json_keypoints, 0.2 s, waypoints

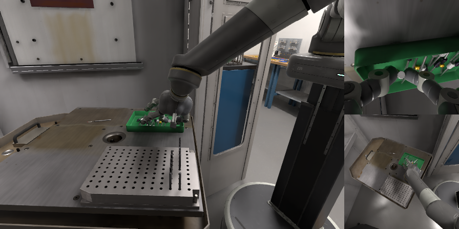R 560 -233 44, -7 -60 -80, 88 -42 24, 7, tips 0 -17 176, 30 98 175, 0 13 178, -30 98 175. Base. Camera 806 362 359, -36 -84 -41, -92 40 0
{"arm": {"points": [568.5, -160.6, 139.8, 548.4, -227.1, 41.1, 571.9, -238.3, 47.4], "thumb": [0.0, -17.3, 175.6], "index": [30.3, 98.0, 175.2], "middle": [0.0, 12.8, 178.1], "ring": [-30.3, 98.2, 175.4]}, "base": [0.0, 0.0, 0.000]}

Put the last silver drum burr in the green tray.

{"arm": {"points": [567.5, -160.6, 135.4, 546.3, -226.6, 36.3, 572.0, -238.9, 43.3], "thumb": [0.0, -19.3, 175.7], "index": [30.3, 98.0, 176.5], "middle": [0.0, 14.8, 178.1], "ring": [-30.3, 98.1, 175.5]}, "base": [0.1, 0.0, 0.000]}
